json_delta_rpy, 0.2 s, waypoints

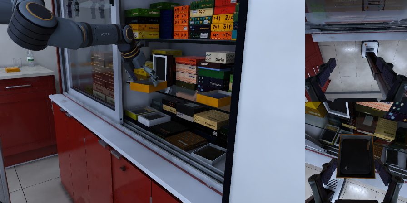R 459 -295 271, 55 17 -82, 29 -96 -1, 98. L 402 337 552, 0 0 -100, 0 -100 0, 106. Camera -97 -1110 459, 57 78 -26, 81 -59 0

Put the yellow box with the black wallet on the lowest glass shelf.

{"right": {"position": {"x": 55.6, "y": -26.1, "z": 0.0}, "rotation": {"roll": -0.1, "pitch": 0.0, "yaw": -9.7}, "grip": 0.90}, "left": {"position": {"x": 0.3, "y": 0.2, "z": -0.2}}}
